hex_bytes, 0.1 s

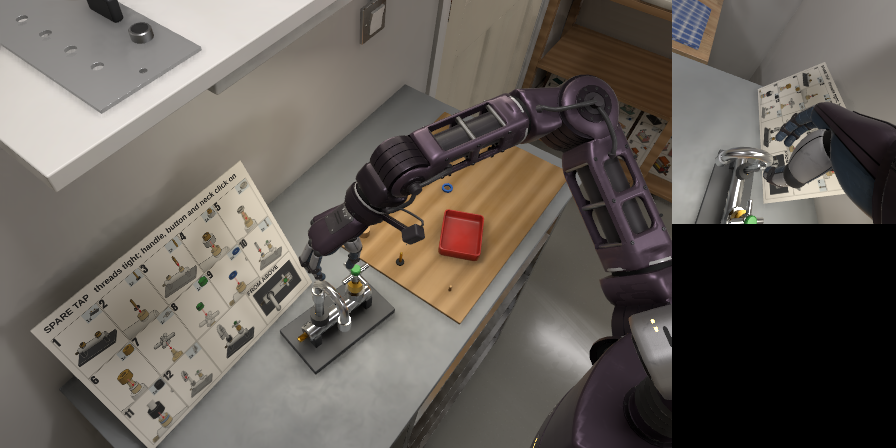R -11 696 450, 1 100 0, -96 1 -29, 34, tips 13 16 105, 20 61 105, 5 64 105, -8 34 56, -18 32 50. Base. Camera 965, -1 79 61, 100 1 0

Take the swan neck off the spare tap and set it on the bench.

81181581C8027FF7E7A378078407EE8007E17FA8007DE7F9800800800800800800800800800
